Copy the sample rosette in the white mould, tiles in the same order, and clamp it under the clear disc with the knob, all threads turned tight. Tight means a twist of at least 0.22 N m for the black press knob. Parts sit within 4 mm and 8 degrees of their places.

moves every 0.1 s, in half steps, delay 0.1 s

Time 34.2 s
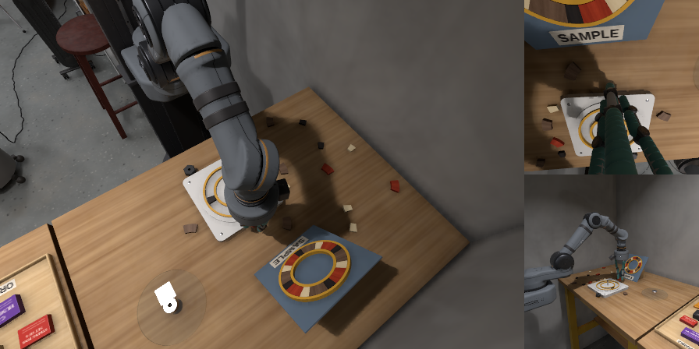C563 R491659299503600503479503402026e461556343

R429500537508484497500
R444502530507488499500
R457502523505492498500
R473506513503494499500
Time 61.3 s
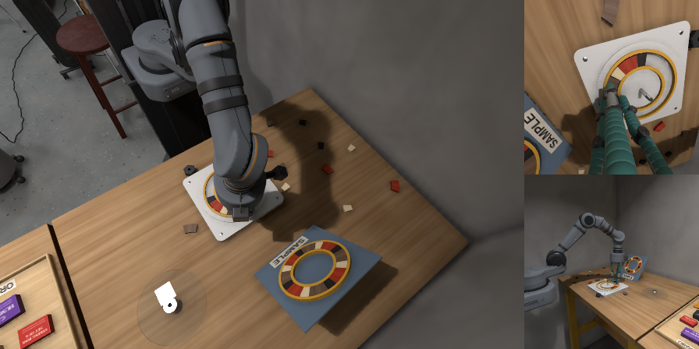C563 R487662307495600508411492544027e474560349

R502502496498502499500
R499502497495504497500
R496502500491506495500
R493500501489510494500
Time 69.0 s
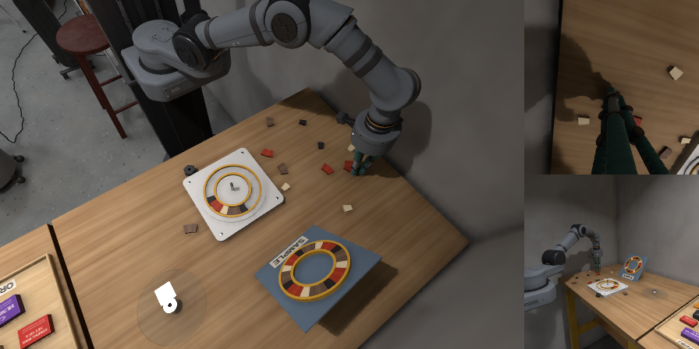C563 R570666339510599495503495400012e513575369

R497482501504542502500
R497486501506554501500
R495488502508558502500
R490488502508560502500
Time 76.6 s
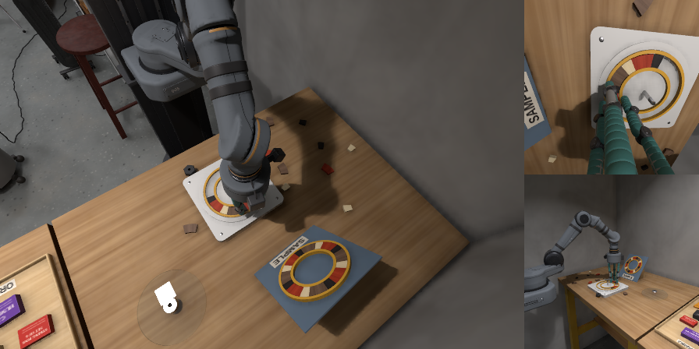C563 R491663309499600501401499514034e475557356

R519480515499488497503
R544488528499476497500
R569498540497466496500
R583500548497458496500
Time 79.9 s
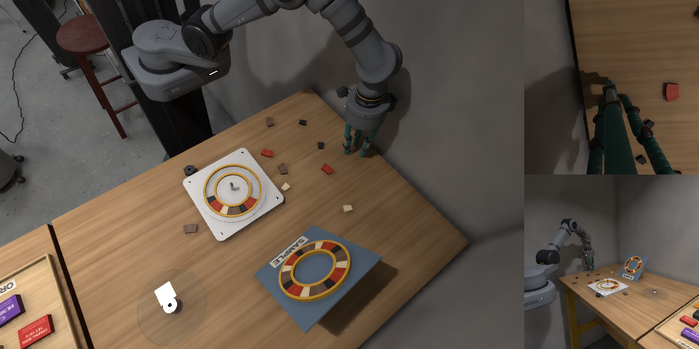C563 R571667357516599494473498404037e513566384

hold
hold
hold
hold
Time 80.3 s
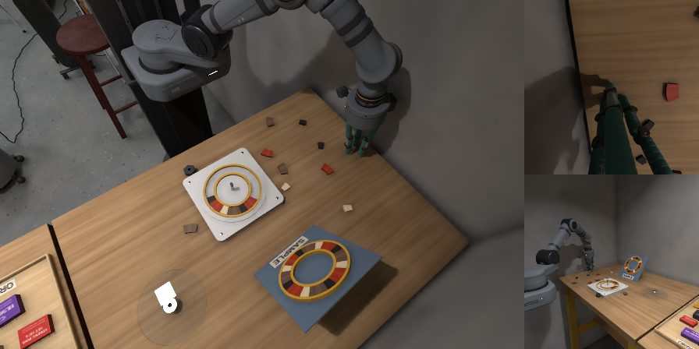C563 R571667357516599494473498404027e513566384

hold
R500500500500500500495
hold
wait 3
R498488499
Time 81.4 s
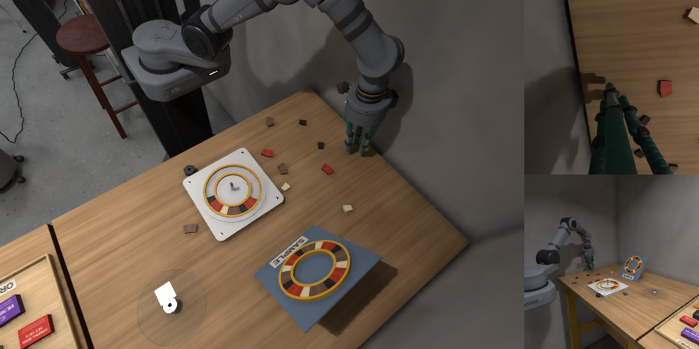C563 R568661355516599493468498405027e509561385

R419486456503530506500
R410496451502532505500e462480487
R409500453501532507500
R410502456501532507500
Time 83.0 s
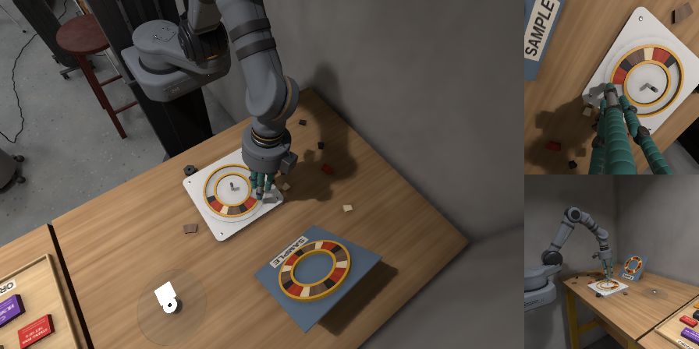C563 R497658317495599486406491466027e478551369

R491512495499506502500
hold
hold
hold
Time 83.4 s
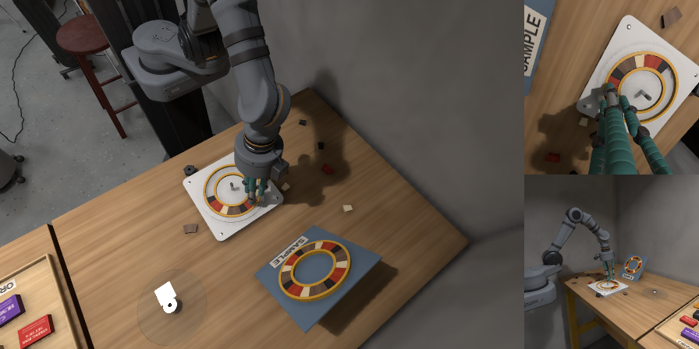C563 R495660316493599486405489470027e479552368

R500500500
hold
R500504500
R501508503500502500500
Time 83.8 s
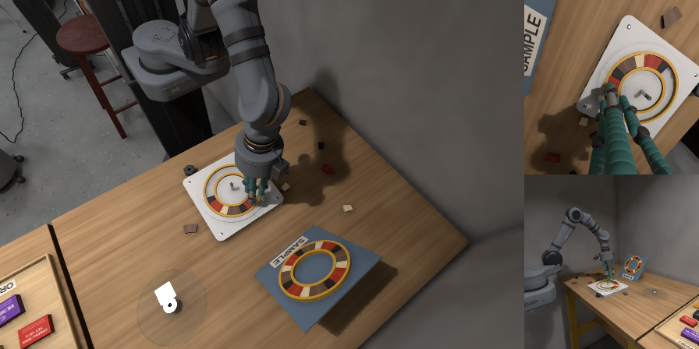C563 R495660316494599486405490470027e479552368

R501508503
R502506501
R503504499
R504502497498502499500
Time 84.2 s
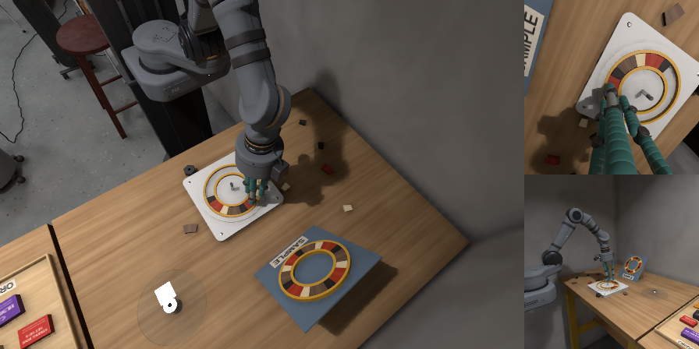C563 R495662316493599486405489471027e479552368

R502500496498504495500
R497500496498506490500
R494500495497510489500
R494500495498510490500
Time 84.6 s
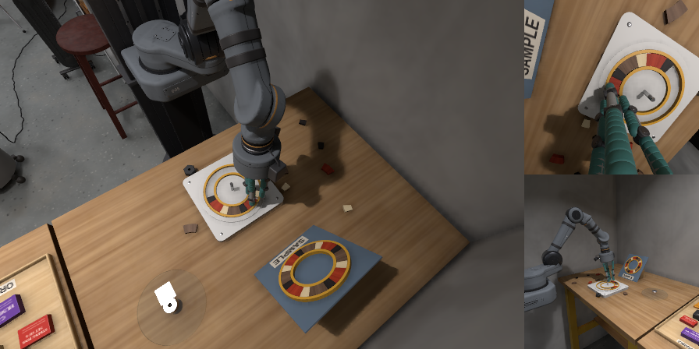C563 R495662315498599484403495476027e477552368

R497500496498506495500
hold
hold
R500500500500500500514
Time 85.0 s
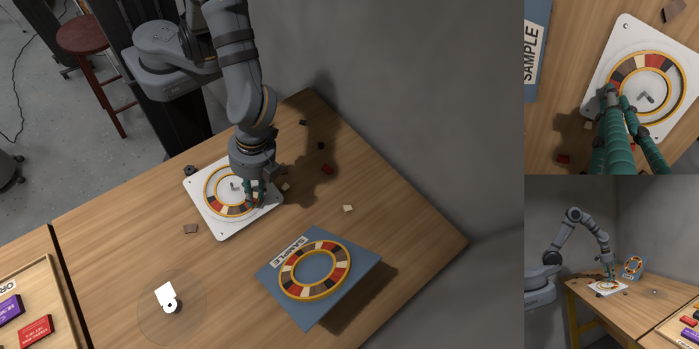C563 R495662315500599484402497478027e476551368

R500500500500500500507
hold
hold
R500498500
R502486501500498500500
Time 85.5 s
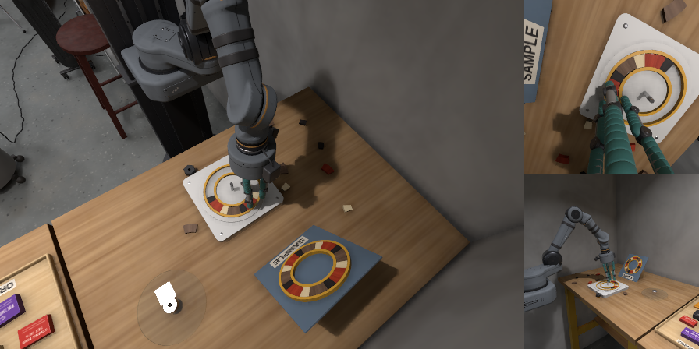C563 R495662315500599484402497478034e476551368

R508474506502492501503
R525474526505480503500
R544484545509466505500
R563494562512454506500
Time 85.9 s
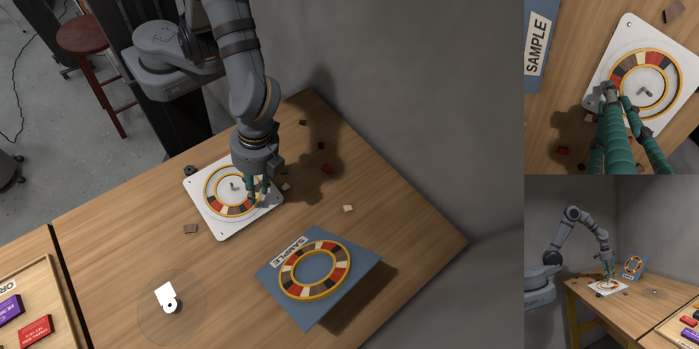C563 R498657319501599486405496468037e477549372

R570500568512448506500
R568504565512450504500
R558510557511458501500
R541520539511466501500
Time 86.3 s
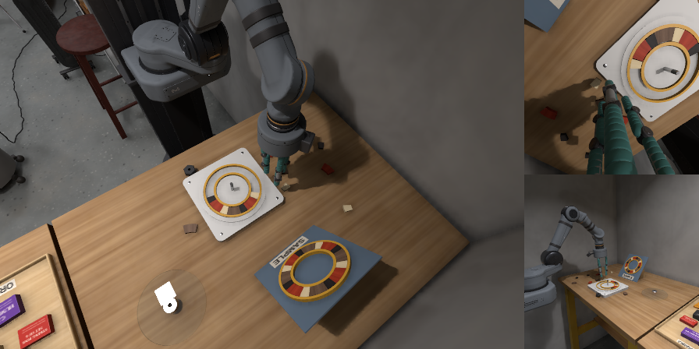C563 R513657333500600495424496435037e484550375

R526530525509472500500
R511530510505482498500
R501522503503492499500
R500510500
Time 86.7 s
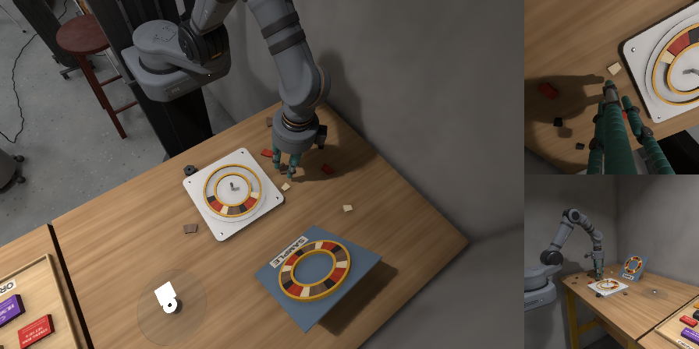C563 R518663337500600500437500423037e488553373

hold
R500500500
hold
R498502499
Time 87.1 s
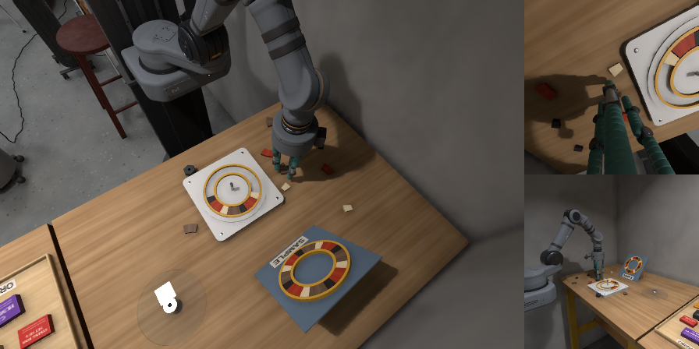C563 R518664337500600500437500422037e488553372

R498508499500498500500
R497516501
R499518502
R500516500
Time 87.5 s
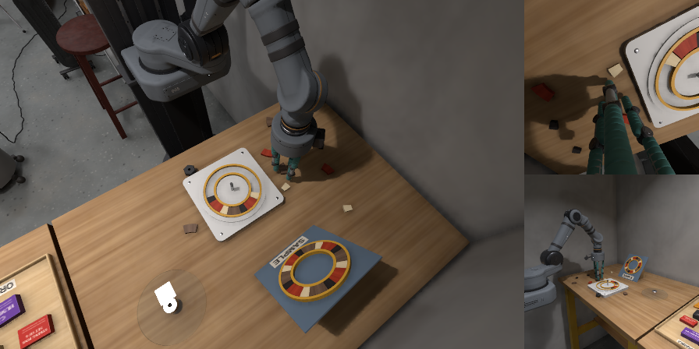C563 R517666337500600500438500422037e489554371

R500510500
hold
hold
R500500500500498500487
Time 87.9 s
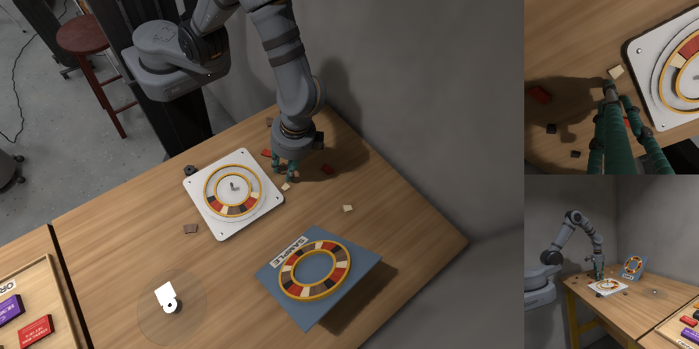C563 R517668338500600500438500422037e489555371

hold
hold
hold
hold
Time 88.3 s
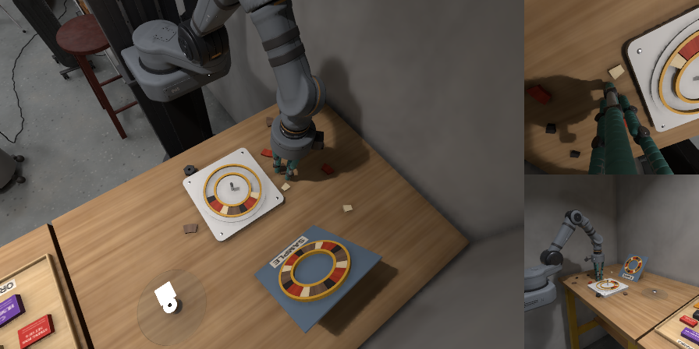C563 R517668338500600500438500421027e489555371

R500500500500500500495
hold
hold
R498488499
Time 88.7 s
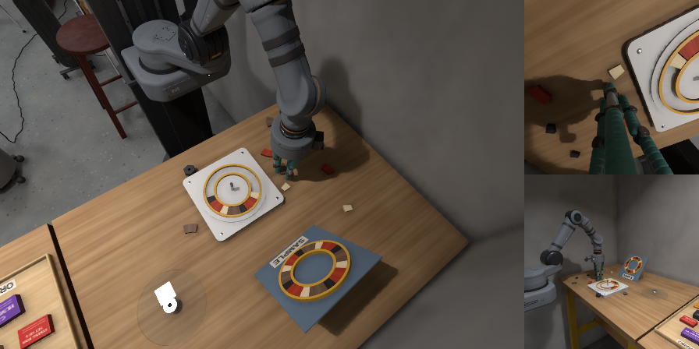C563 R517668338500600500438500421026e489555371

R497474496500502500500
R486462488499506502500e486488513
R471460478500510504500
R451472463498514508500
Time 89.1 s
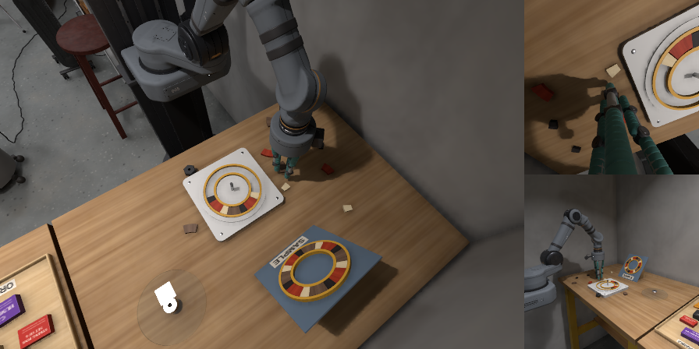C563 R515662336499600500436499423026e486552373

R439488453497516510500
R439496453498516508500
R446498461498514508500
R454500467498510508500
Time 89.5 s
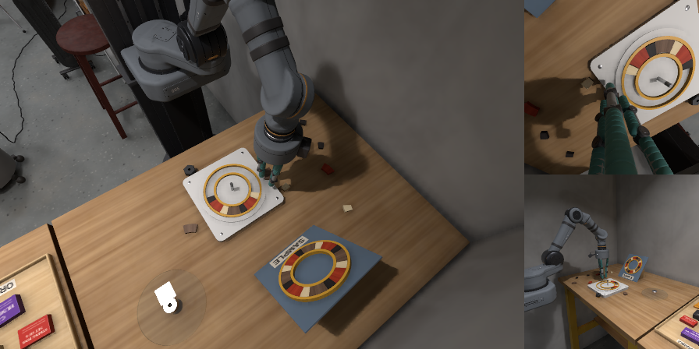C563 R502659326493600499428494431026e481552368

R466502474499508506500
R481506485498506504500
R494510495
R500508500
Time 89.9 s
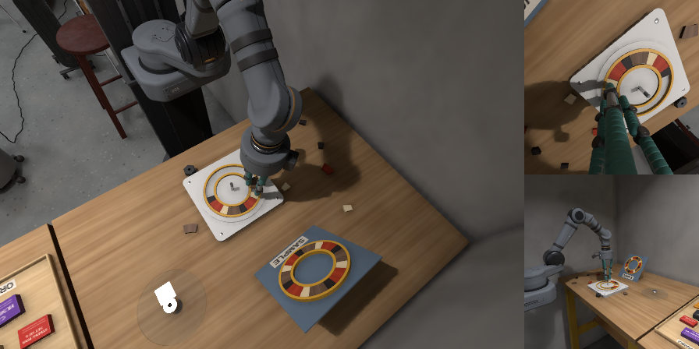C563 R496660321490599498424491435026e480553365

hold
hold
hold
R500504500
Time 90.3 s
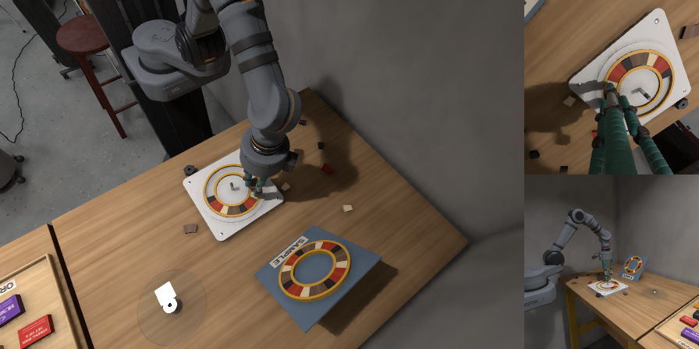C563 R496661322490599498424491435026e480553365

R500510500
R500510500
R502506501
R504502500
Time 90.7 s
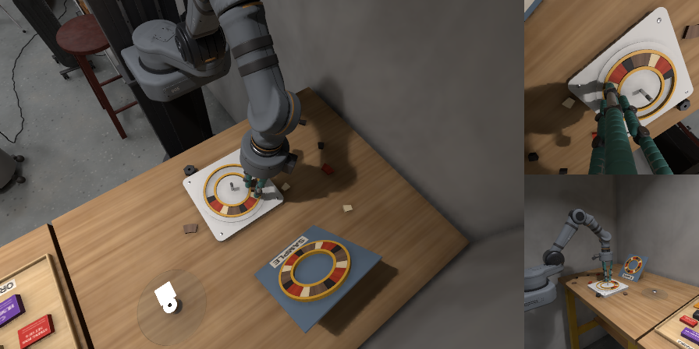C563 R496662322490599498424491435026e481554364

R507502499501502498500
R503502499501504494500
R497502496501504489500
R498502495502506488500
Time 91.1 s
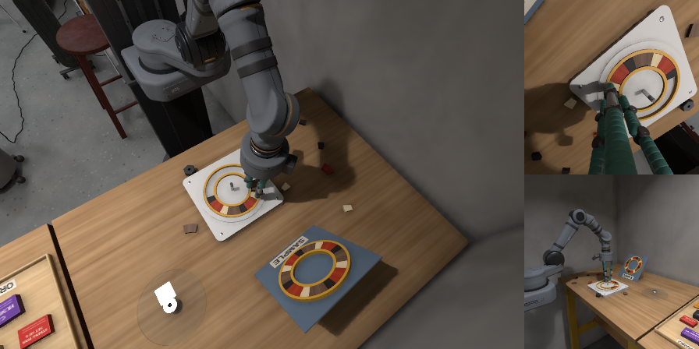C563 R497663321494600499423494437026e479553364

R498502495503508490500
hold
R498500499
hold
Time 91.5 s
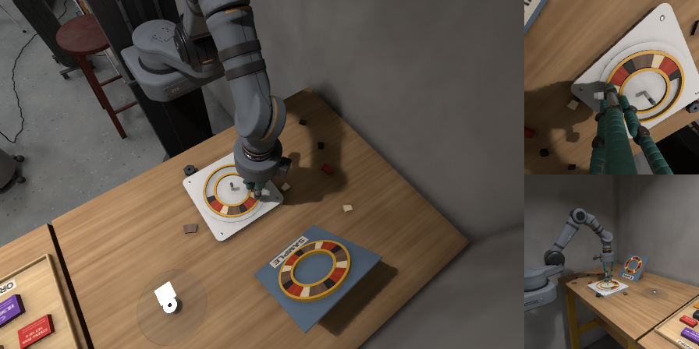C563 R497663320498600500420499440026e478553362

hold
R500500500500500500514
R500500500500500500507
hold
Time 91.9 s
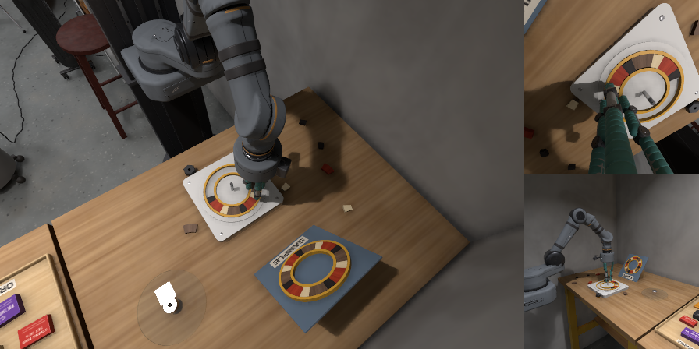C563 R497663320498600500420499440033e477553362

hold
R500498500
R503490504500502500500
R508480511500504500503
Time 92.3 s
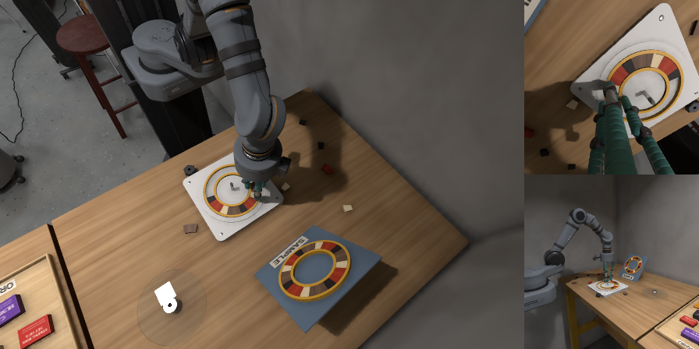C563 R497662321498600500420499440034e477553363

R523484534498506499500
R535494559500510500500
R547500579500514500500
R555500589500516500500
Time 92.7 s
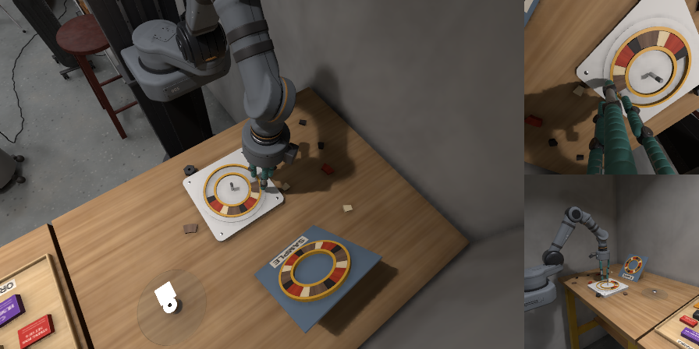C563 R505660335499600500415499448037e480550372

R556500592501516498500
R555500594501518498500
R556500592500518500500
R557500595500516500500
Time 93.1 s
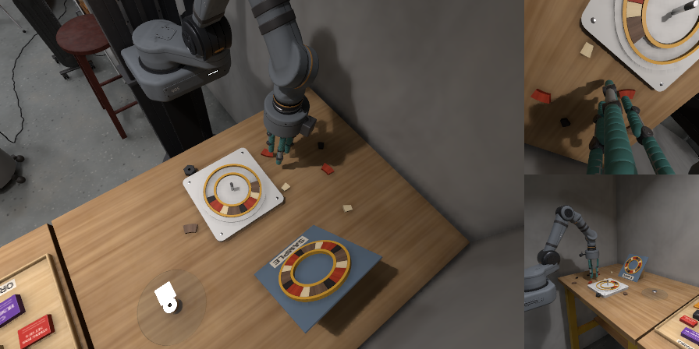C563 R516660352499600500409499458037e486548386

R555500594501516498500
R551500588501516498500
R550500578501514498500
R545502569501514498500
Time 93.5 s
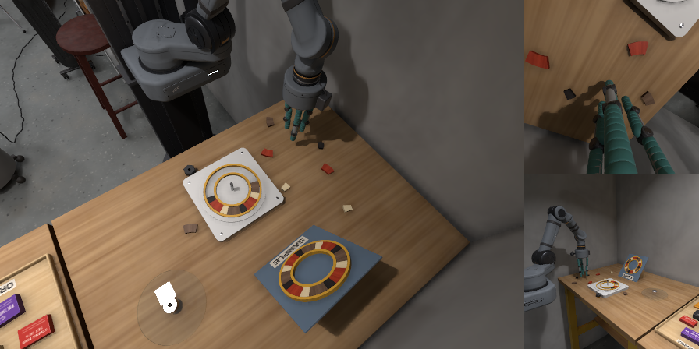C563 R527660372500600499405499469037e491548398

R535508554501510498500
R524514540501508498500
R512518520
R503518506502502501500
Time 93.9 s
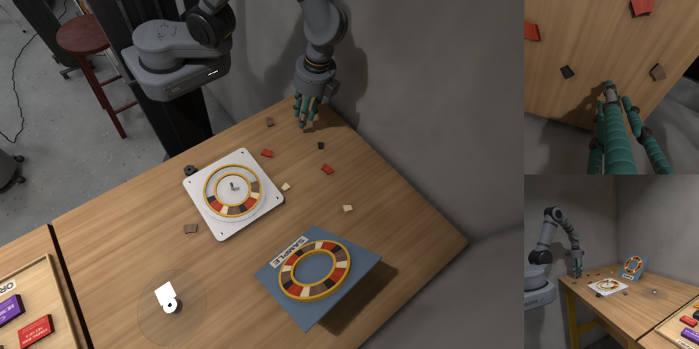C563 R533663381500600500403500475037e495549403

R500510500
hold
R500500500
hold
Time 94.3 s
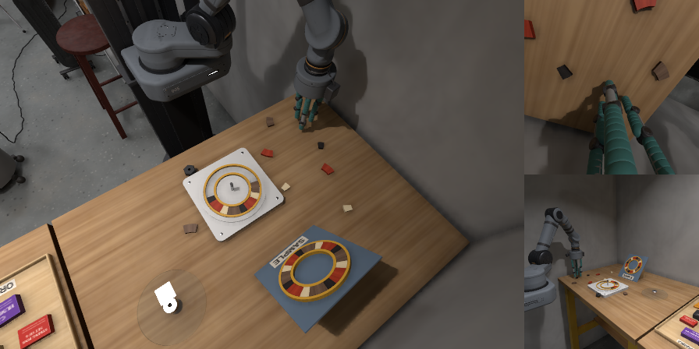C563 R533664381500600500403500476037e496550402

hold
R499508497
R498516499
R498520499
R501516498
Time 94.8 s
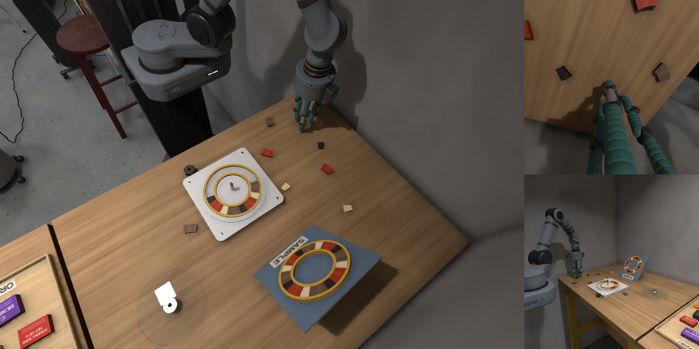C563 R533666381500600500403500476037e497551401

hold
R502502501
R502500501499500497487
hold
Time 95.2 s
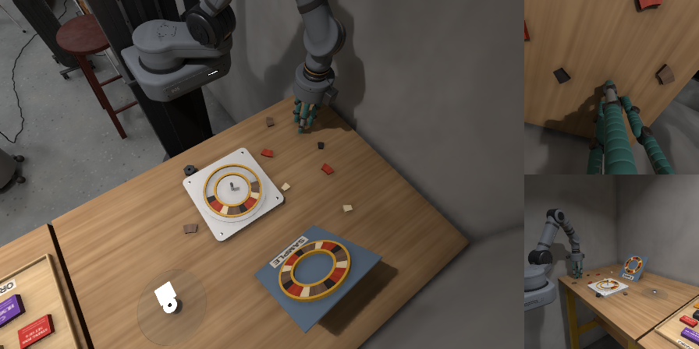C563 R533668381500600500403500476037e498551401

R500500500500500500500
hold
hold
hold
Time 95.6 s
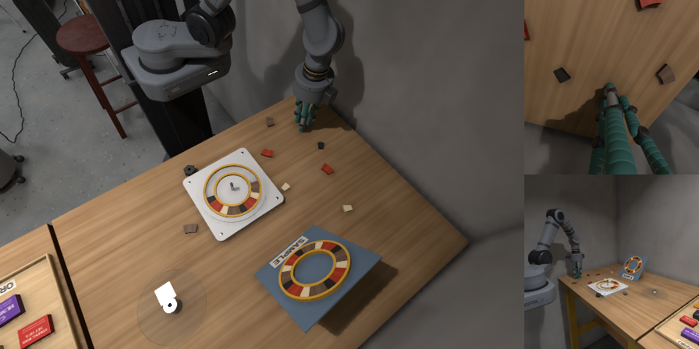C563 R533668381500600500403500476027e498551401

R500500500500500500495
hold
hold
R500486500
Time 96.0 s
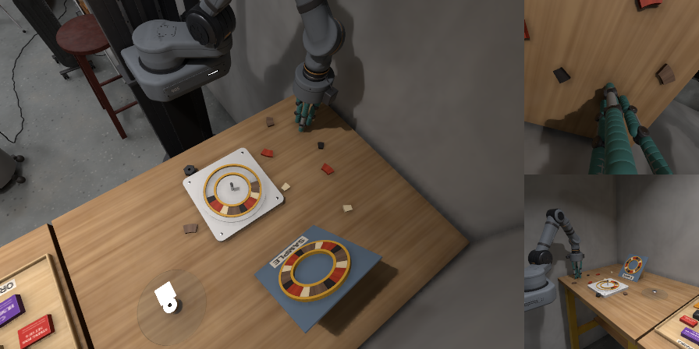C563 R533668381500600500403500476027e498551401

R497472496500498500500
R485462481499488502500
R470462462498478504500
R456474441500472504500e473492479
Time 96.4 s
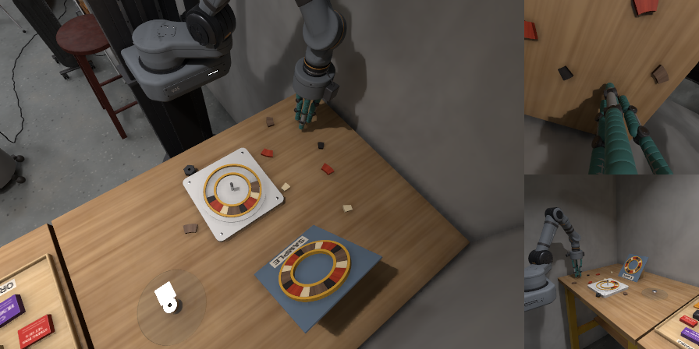C563 R531662378500600499405500469027e492548401

R445488424500466504500
R441496415499464506500
R440500412497462505500
R440502412497462505500
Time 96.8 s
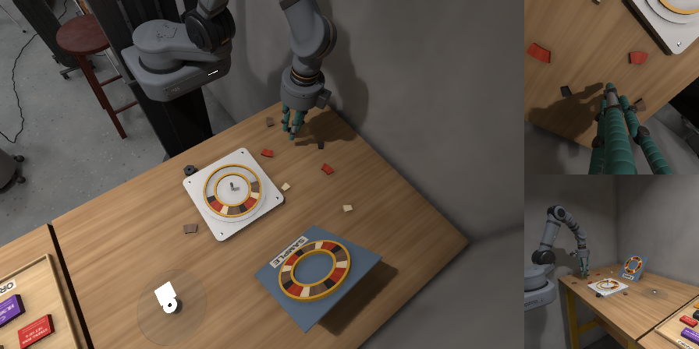C563 R518659359497600498418496443027e487547391

R439502414499464506500
R441502415499464506500
R443502419499464506500
R449500429499468506500
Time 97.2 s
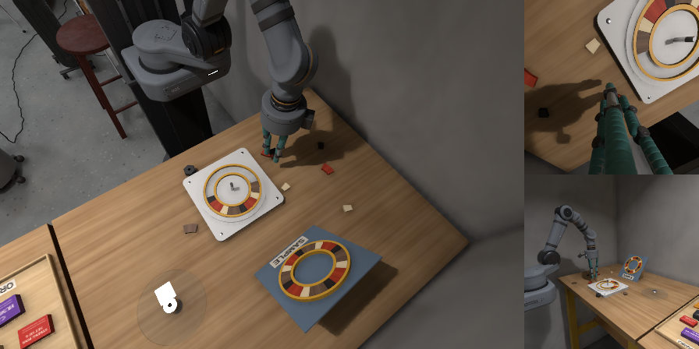C563 R506659342494600497434494425027e482548379

R455498438500474504500
R462498451498480504500
R470500462498484504500
R483506476499488502500
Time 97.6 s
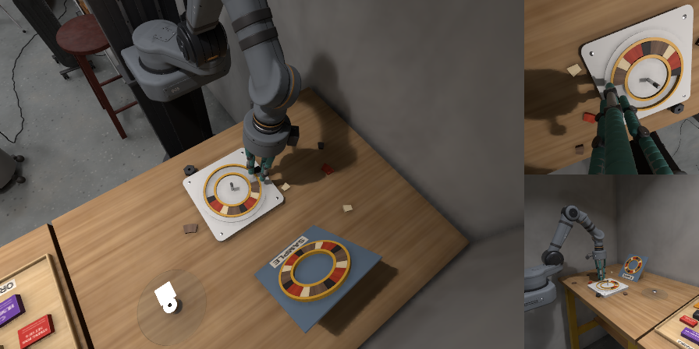C563 R497659330492600495450492414027e478549372

R494510490
R501508498499498502500
hold
hold
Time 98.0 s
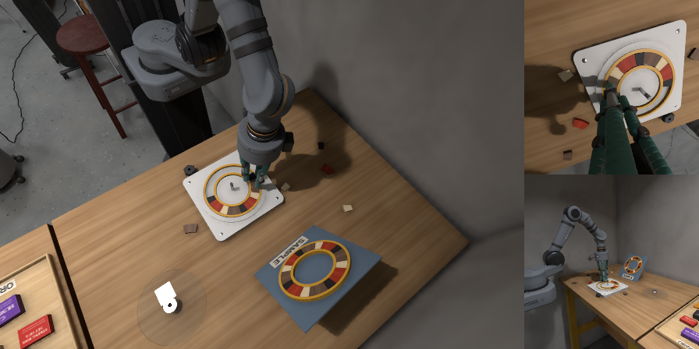C563 R495661328491599495454491412027e479550370

hold
R498504499501500498500
R498506499
R500508500
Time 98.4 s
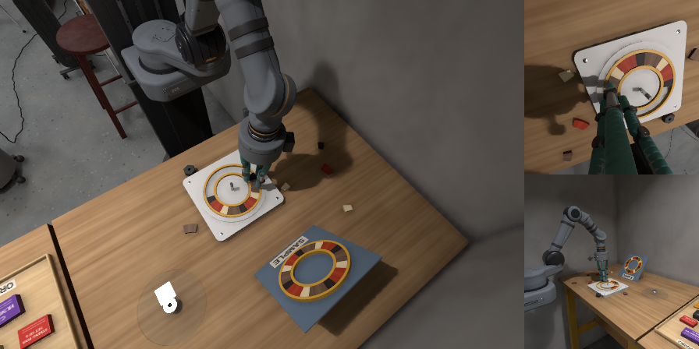C563 R495661327491599495454491412027e479550370

R500506500
R504504502
R505500503500502500500
R503502499503504495500
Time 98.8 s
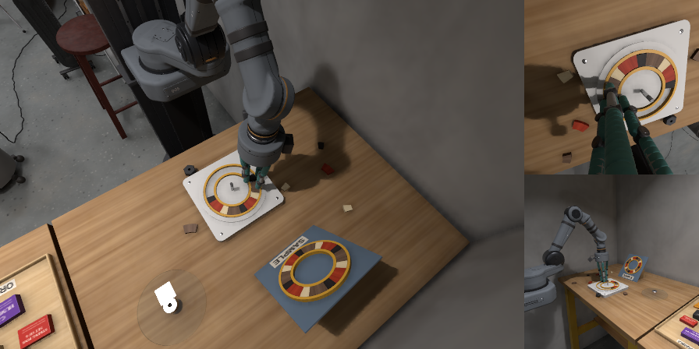C563 R496662328491599495453492412027e479550370

R500502496506504489500
R499502493506506489500
R499502493505508491500
hold
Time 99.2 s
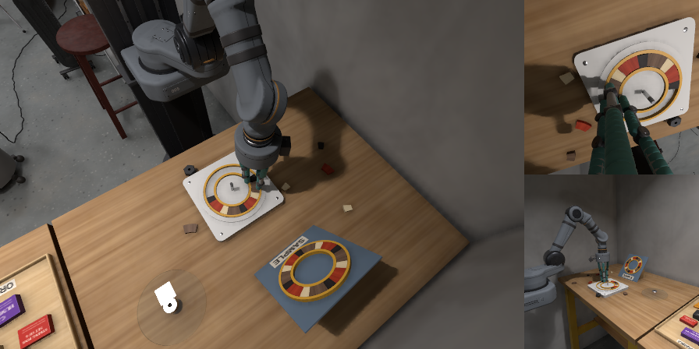C563 R496663327498600499449498414027e476550367

R498500499501502498500
hold
hold
R500500500500500500514
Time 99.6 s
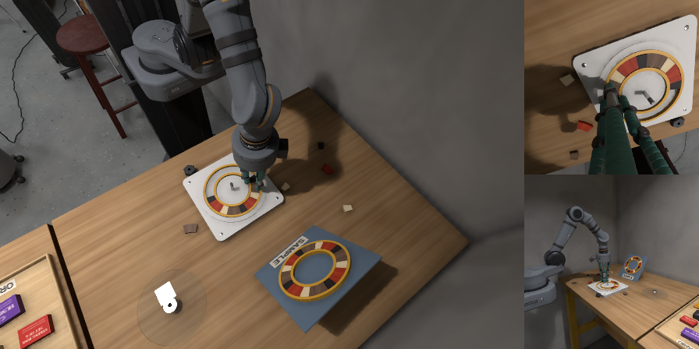C563 R496663326499600500448499415027e476550366

R500500500500500500507
hold
hold
R502498501
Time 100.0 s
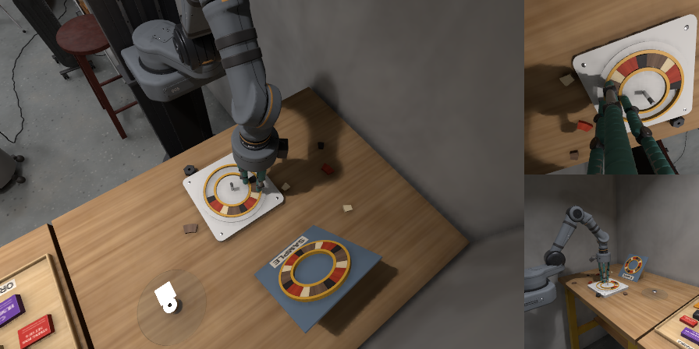C563 R496663326499600500448499415034e476550366

R504488502
R512480502500498500503
R537484508500494500500
R565494514500490500500
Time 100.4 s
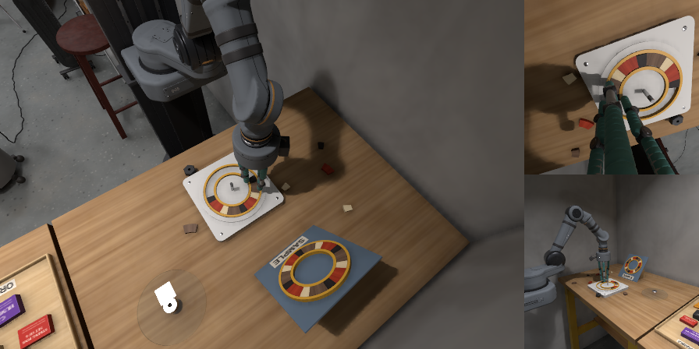C563 R498660327499600499449499414036e477550368

R587500518500488500500
R597502521500488500500
R604502520501486498500
R607500520501486498500
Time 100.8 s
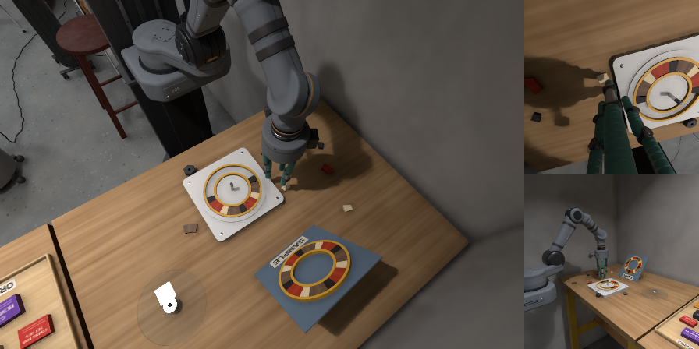C563 R517660331498600500457499410037e488554369

R602500521501486498500
R601500523499486497500
R591500520499488497500
R578502516499490497500
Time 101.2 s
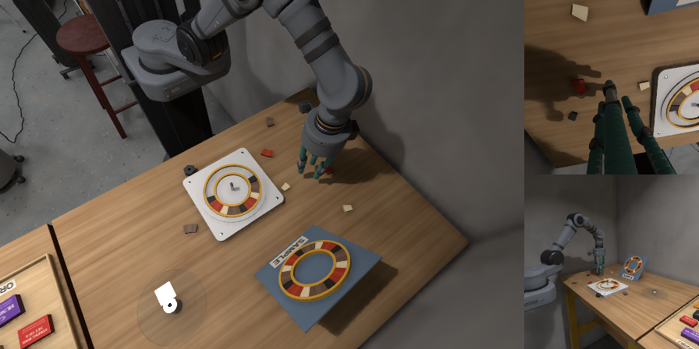C563 R542660337499600500467500405037e501561370

R556510509499492497500
R541516508501494498500
R522518505501496498500
R507516499
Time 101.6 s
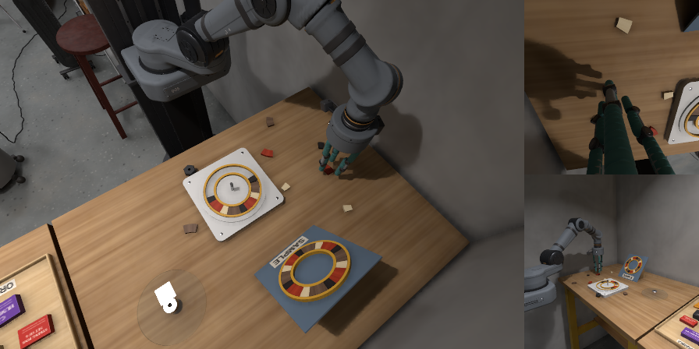C563 R551662338499600500472500404037e507567370

R500510500
R500502500499500497500
R500500500
hold
